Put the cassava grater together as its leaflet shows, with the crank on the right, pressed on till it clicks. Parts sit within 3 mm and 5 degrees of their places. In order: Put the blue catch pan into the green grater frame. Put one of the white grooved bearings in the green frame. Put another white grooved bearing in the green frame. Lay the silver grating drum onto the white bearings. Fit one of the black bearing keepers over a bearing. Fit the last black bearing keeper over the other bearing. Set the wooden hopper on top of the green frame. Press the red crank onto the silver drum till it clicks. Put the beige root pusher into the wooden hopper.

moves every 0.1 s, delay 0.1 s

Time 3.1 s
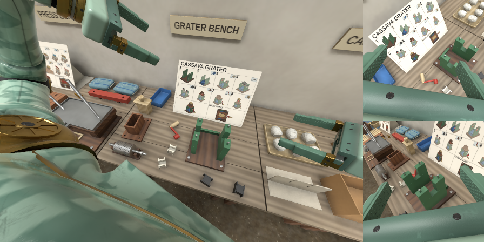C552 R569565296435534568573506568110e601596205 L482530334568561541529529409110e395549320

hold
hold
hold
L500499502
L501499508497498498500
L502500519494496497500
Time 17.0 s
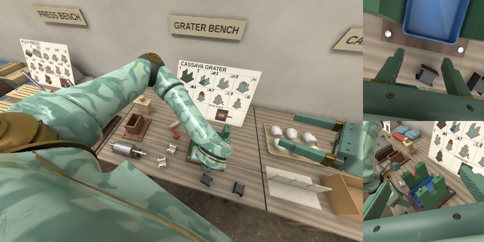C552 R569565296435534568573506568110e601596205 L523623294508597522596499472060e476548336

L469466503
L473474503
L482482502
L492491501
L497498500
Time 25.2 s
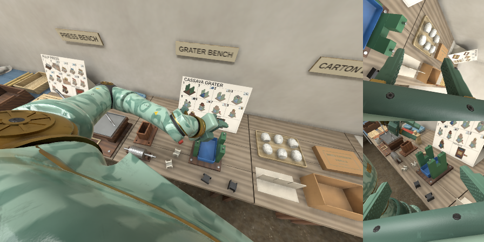C552 R604577254435534568573505568110e606568153 L535603318569564534567426504060e434571334

L467522498503506527500e502505498
L468518496502508525500e503505498
L471513494501510523500e503504499
L474510494501511521500e502503499
L477507495500511519500e502503499
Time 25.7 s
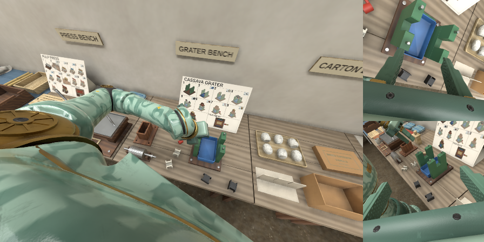C552 R604577254435534568573505568110e606568153 L517614317536588531593465489060e434573333

L479506495500511516500e502503499
L482504495500511514500e501503499
L485502496499510512500e501502499
L488502497499508509500e501501499
L490501497499506507500e501501500
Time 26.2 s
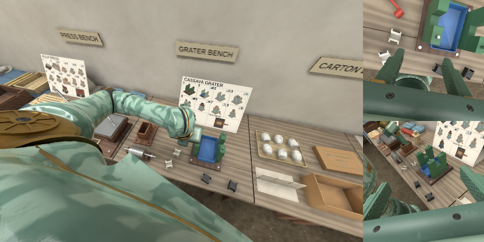C552 R604577254435534568573505568110e606568153 L507617314516595526595492469060e434575332

L493500498500505505500e501501500
L496500499500503503500e501500500
L498500499500501502500e501500500
hold
hold
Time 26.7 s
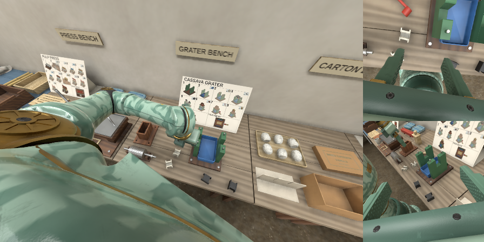C552 R604577254435534568573505568110e606568153 L504617314510596525592500462060e434575332

hold
L496500508500500500505
L492503516
L490520520
L489539521500500500497
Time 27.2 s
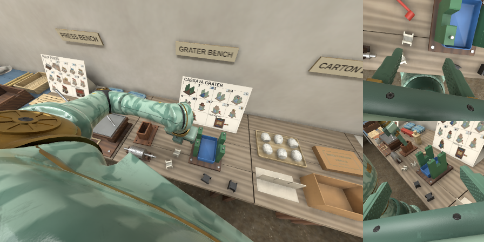C552 R604577254435534568573505568110e606568153 L502619318510596525592500462065e431575332

L488549518
L488552512
L488553506
L489552501
L491543498
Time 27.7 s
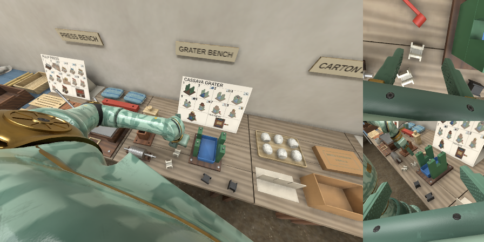C552 R604577254435534568573505568110e606568153 L495646325509597524593501462062e420582323

L494532497
L497517498
L499505499
hold
hold
L499510499
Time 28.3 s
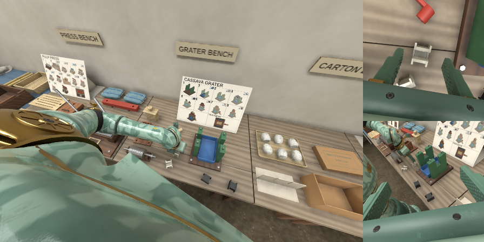C552 R604577254435534568573505568110e606568153 L493657324509597524593500462062e418586319

L498521499
L499527499
L500528499
L500524499
L499516499
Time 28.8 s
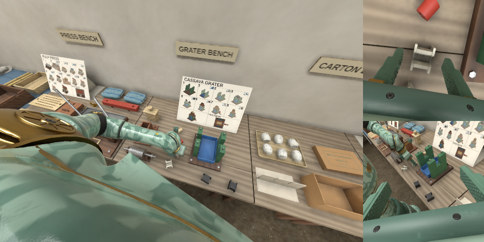C552 R604577254435534568573505568110e606568153 L493668324509597524593501462062e420589316

L499508499
hold
hold
hold
L500499500500500500460
L500499500500500500460
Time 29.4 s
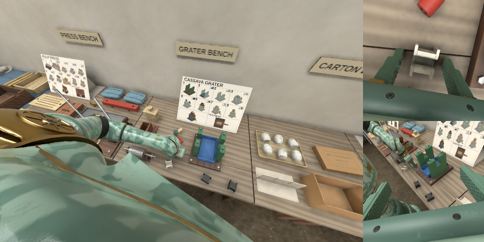C552 R604577254435534568573505568110e606568153 L493673324510597524593500462062e421591315

L500500500500500500460
L500500500500500500468
hold
hold
L500493500
L500481500
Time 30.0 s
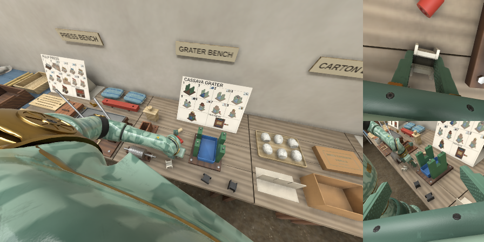C552 R604577254435534568573505568110e606568153 L493672324509597524593500462032e421591315

L502467501500499499500
L505456501499499498500
L506450501499499498500
L509447501499498499500
L513448500499498499500
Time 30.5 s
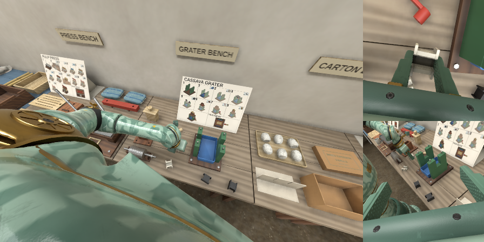C552 R604577254435534568573505568110e606568153 L495651324512596524593497464032e418585319

L517449500499498499500
L522452500499498499500
L529455500499498498500
L537462500499498498500
L545472499499498498500
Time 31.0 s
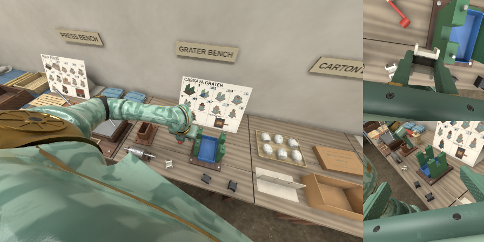C552 R604577254435534568573505568110e606568153 L507625324514596523594494467032e427579327

L550484499499498498500
L553495498e552507500
L553503498500499498500e550510494
L553507498500498497500e547510490
L550512498499498497500
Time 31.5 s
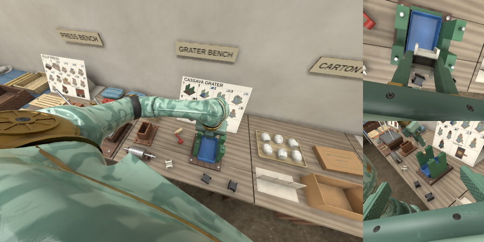C552 R604577254435534568573505568110e606568153 L535621324516596522595492470032e455581330

L545518499499498497500
L532522500500499497500
L515524500
L503518500
L499509500
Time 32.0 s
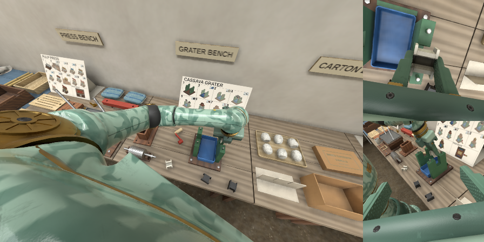C552 R604577254435534568573505568110e606568153 L552631323518596522595489472032e471585323

hold
hold
hold
L499503501
L499506501500500501500
L499508500
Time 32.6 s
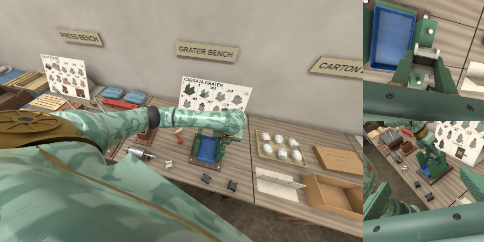C552 R604577254435534568573505568110e606568153 L552633324518596522595488472032e470587323

L500507500
L502504500
L503502499
L502503499501500501500
L501504499501500502500
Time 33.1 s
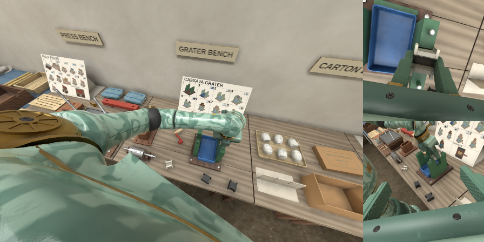C552 R604577254435534568573505568110e606568153 L552636324518596522595489472032e471587322

L500505499501500504500
L500507500502500507500
L500508500502500507500
L500508500502500505500
L500508500
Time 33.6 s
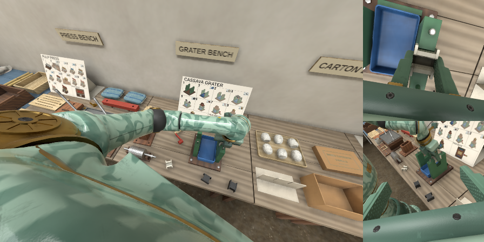C552 R604577254435534568573505568110e606568153 L552640324508597525596499472032e476587320

L500509500
L499510499
L500510499
L500510500
L500509500
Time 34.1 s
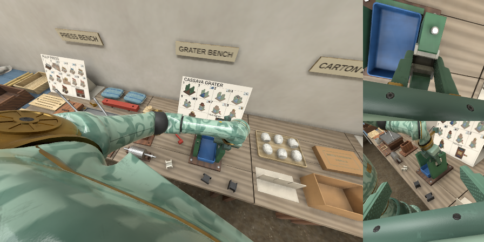C552 R604577254435534568573505568110e606568153 L552645324507596526596501472032e477589318

L500508500
L500508500
hold
L500501499
hold
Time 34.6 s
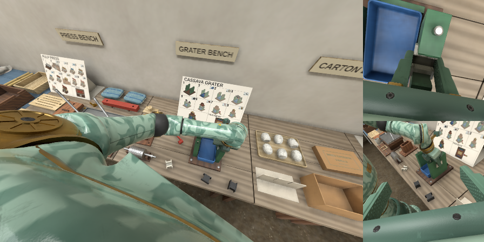C552 R604577254435534568573505568110e606568153 L552649324507596526596501472032e477590317

hold
L500500500
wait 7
L500500500500500500530
hold
hold
hold
L499497500
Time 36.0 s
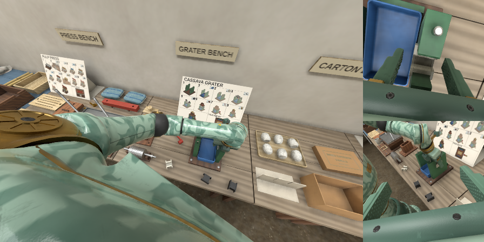C552 R604577254435534568573505568110e606568153 L552649324507596526596501472062e477590317

L499489499
L500481499
L500476500
L499474500
L497474499
